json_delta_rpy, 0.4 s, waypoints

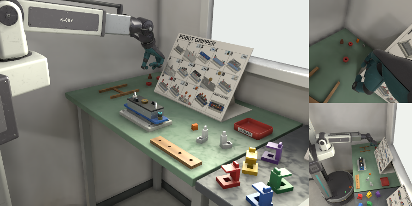R 691 -91 103, -16 16 -97, 96 -21 -19, 11, tips 17 26 104, 17 69 106, 6 36 87, -9 31 78, -18 32 70. Base. Camera -479 -951 529, 75 54 -38, 58 -81 0

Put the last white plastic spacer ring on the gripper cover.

{"arm": {"position": {"x": 106.7, "y": 30.9, "z": -13.3}, "rotation": {"roll": -0.7, "pitch": -5.7, "yaw": -21.6}, "thumb": {"thumb_x": 0.0, "thumb_y": 0.1, "thumb_z": 0.0}, "index": {"index_x": -0.2, "index_y": -0.4, "index_z": -0.2}, "middle": {"middle_x": 0.3, "middle_y": -0.3, "middle_z": -0.4}, "ring": {"ring_x": -0.1, "ring_y": -0.1, "ring_z": -0.7}, "little": {"little_x": 0.3, "little_y": 0.4, "little_z": 1.1}}}
